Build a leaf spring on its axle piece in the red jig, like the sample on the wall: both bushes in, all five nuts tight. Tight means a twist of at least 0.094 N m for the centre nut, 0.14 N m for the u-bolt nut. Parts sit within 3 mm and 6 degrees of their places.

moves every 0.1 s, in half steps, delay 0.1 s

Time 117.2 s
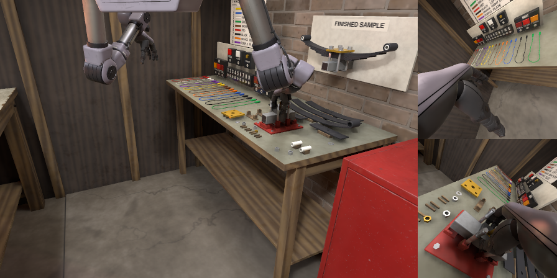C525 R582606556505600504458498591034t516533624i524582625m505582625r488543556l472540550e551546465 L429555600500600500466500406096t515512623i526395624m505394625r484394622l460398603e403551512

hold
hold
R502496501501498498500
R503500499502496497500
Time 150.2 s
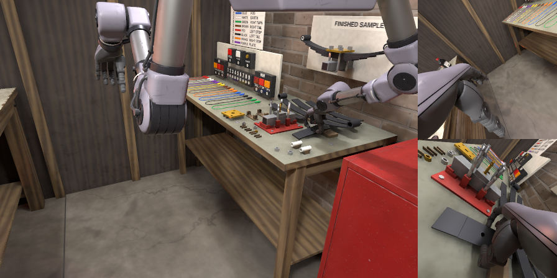C525 R615622536509600504472499596025t514518610i523571610m505545563r488543556l472540551e636540440 L430555472500600500546500411096t515512623i526395624m505394625r484394622l460398603e476551393

hold
R500500500t500496500i500502499
Rt501494502i501507501m500499503r500499503l500499502
Rt501497500i501508501m500500506r500499505l501498505
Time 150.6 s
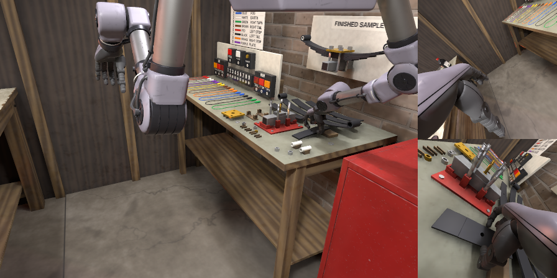C525 R615622536509600504472499596029t514515610i523572609m505545563r488543556l472540551e636540440 L430555472500600500546500411096t515512623i526395624m505394625r484394622l460398603e476551393

Rt501500500i501505502m500500506r500499505l501497506
Rt500502499m500500506r500499505l500498506
Rt500502499m500499505r500499505
Rm500499504r500499504
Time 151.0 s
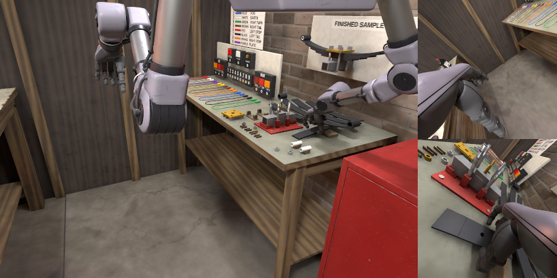C525 R615622536509600504472499596034t515513611i524579611m505545569r488542562l473537557e636540440 L430555472500600500546500411096t515512623i526395624m505394625r484394622l460398603e476551393

Rm500499503l500500501
Rr500499501
R500498500m500500501
R501488498
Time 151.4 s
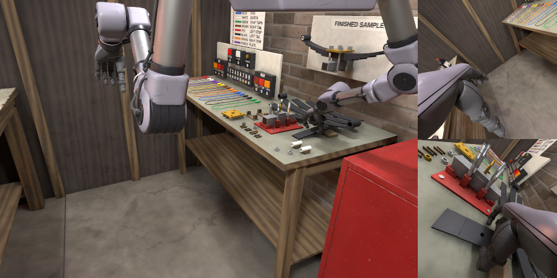C525 R615622536509600504472499596032t515514610i524579611m505543574r489540566l473537559e636540440 L430555472500600500546500411096t515512623i526395624m505394625r484394622l460398603e476551393

R501478498
R501482498
hold
hold
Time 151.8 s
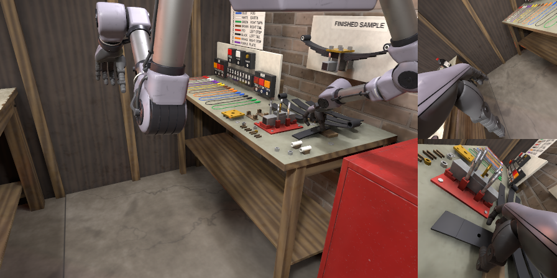C525 R616619536509599504472499596032t515514610i524579611m505543574r489540566l473537559e638539439 L430555472500600500546500411096t515512623i526395624m505394625r484394622l460398603e476551393

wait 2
Rt500498503i500503505
Rt500492510i501511512
Rt500482514i502520514
Rt500478510i501519508
Rt500482503i501514501
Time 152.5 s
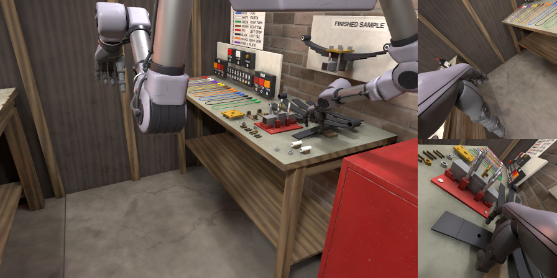C525 R615619536509600504472499596053t515502622i525596625m505543574r489540566l473537559e638539439 L430555472500600500546500411096t515512623i526395624m505394625r484394622l460398603e476551393

hold
Rt500496499
hold
hold
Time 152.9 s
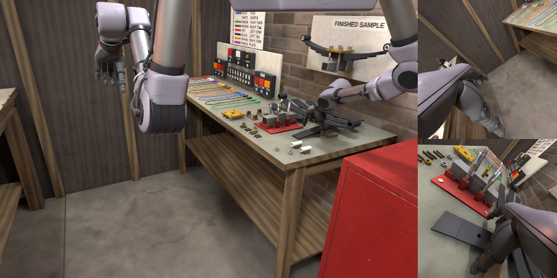C525 R615619536509600504472499596072t515488623i526605624m505543574r489540566l473537559e638539439 L430555472500600500546500411096t515512623i526395624m505394625r484394622l460398603e476551393

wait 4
R503494507480498494500t500503501i499496501
R506488513458494488500t500507501i499494501
R505478522445492486500t500506502
R507478519440490486500t500512502i499490502m500500499r500500499l500500499
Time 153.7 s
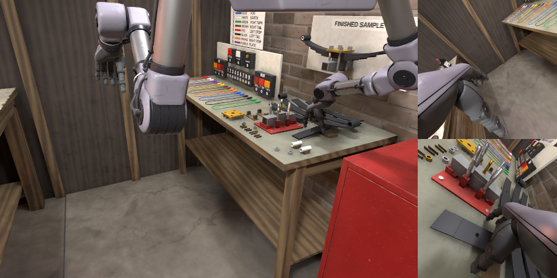C525 R617617537515597482470522593063t515493624i525599625m505543574r489540566l473537559e638539449 L430555472500600500546500411096t515512623i526395624m505394625r484394622l460398603e476551393

R508478517440490486500t500503500i500498500m500501500r500500501l500500501
R510478518441490484500t500504500i499496500m500500501r500500501
R507486519444492484500t500501499m500500501r500500501l500500501
R505498518449492487500t500503500i500496500
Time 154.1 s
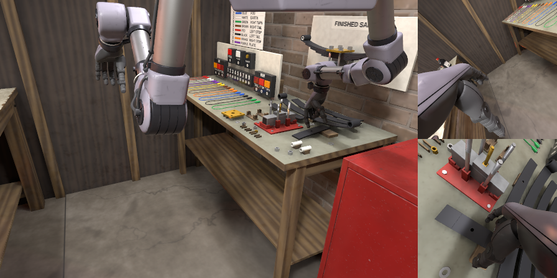C525 R619613539525583450468556577056t515498625i525595626m505544575r489540567l473537560e631540465 L430555472500600500546500411096t515512623i526395624m505394625r484394622l460398603e476551393

R501512510468494491500t500503500i500496500
R501522503t500504500i500496500
Rt500503500m500500499
R501508498t500513500i499488500m500500497r500500498l500500498
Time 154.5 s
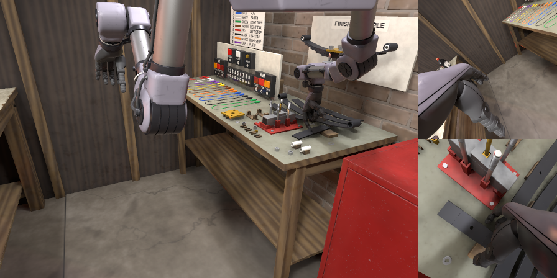C525 R620616540530571436469571564048t515503625i524588626m505544575r489540567l473537560e617540480 L430555472500600500546500411096t515512623i526395624m505394625r484394622l460398603e476551393

Rt501525498i498477498r500500497l500500497
Rt501526498i498475497m500500497r500500497
Rt500491500i501509500m500500502r500500501l500500501
R502500497i502522501
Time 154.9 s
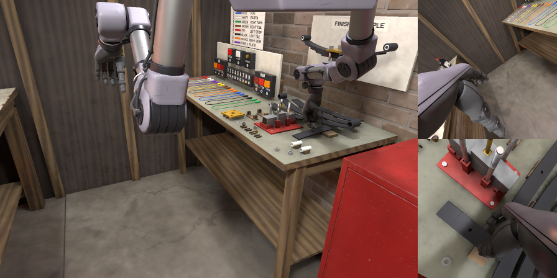C525 R620616540531571436469571564017t516524624i522569625m505544572r489540564l473537557e617540479 L430555472500600500546500411096t515512623i526395624m505394625r484394622l460398603e476551393

R504502493i502522501
R504498490i501506499
R503492488
R503486488
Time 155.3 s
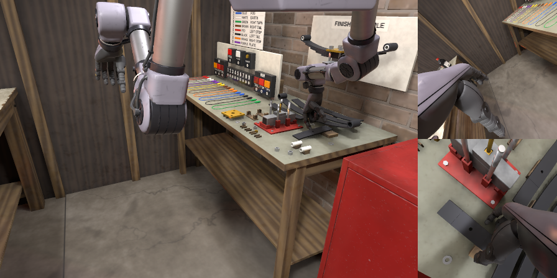C525 R620615538531571437469570564047t515505625i524589625m505544574r489540566l473537559e619540477 L430555472500600500546500411096t515512623i526395624m505394625r484394622l460398603e476551393

R503482492
R503480495
R503482492
R502484489
